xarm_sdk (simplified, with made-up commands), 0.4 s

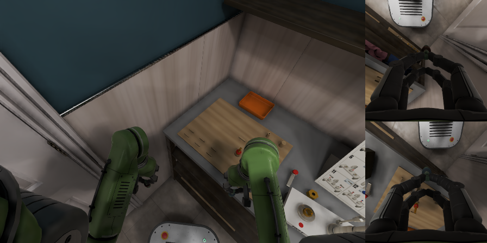R 297 -159 950, 0 0 -100, 1 100 0, 2, tips 18 -6 147, 18 12 147, -18 4 145, -18 -6 145. L 299 160 951, 0 0 -100, 0 100 0, 2, tips 19 9 146, 18 -9 146, -18 -6 146, -18 5 146. Base. Head 6 55. Camera 105 7 1599, 57 6 -82, 10 -99 0
right.set_servo_cartesian([297.4, -159.3, 950.4, 179.8, 0.0, 179.6])
right.set_gripper_position(13)
right.move_thumb(18.0, -6.2, 146.7)
right.move_index(18.4, 11.7, 146.8)
right.move_middle(-18.4, 4.3, 145.3)
right.move_ring(-18.4, -6.0, 145.2)
left.set_servo_cartesian([298.6, 160.4, 950.7, 179.9, 0.0, 179.9])
left.set_gripper_position(14)
left.move_thumb(18.7, 8.6, 146.0)
left.move_index(18.4, -9.5, 146.3)
left.move_middle(-18.4, -5.6, 145.6)
left.move_ring(-18.4, 4.5, 145.7)
base.move(0.0, 0.0, 0.0)
head.move(5.9, 54.9)

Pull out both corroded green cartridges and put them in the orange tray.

right.set_servo_cartesian([297.5, -157.4, 950.9, 179.8, 0.0, 179.6])
right.set_gripper_position(0)
right.move_thumb(18.1, 11.6, 137.0)
right.move_index(18.4, -15.6, 132.8)
right.move_middle(-18.4, -17.6, 132.2)
right.move_ring(-18.4, 15.6, 133.0)
left.set_servo_cartesian([298.7, 162.3, 950.7, 179.9, 0.0, 179.9])
left.set_gripper_position(0)
left.move_thumb(18.7, -7.8, 138.1)
left.move_index(18.4, 14.5, 133.3)
left.move_middle(-18.4, 16.3, 132.8)
left.move_ring(-18.4, -17.7, 132.5)
base.move(68.6, 34.9, 3.9)
head.move(5.8, 54.9)
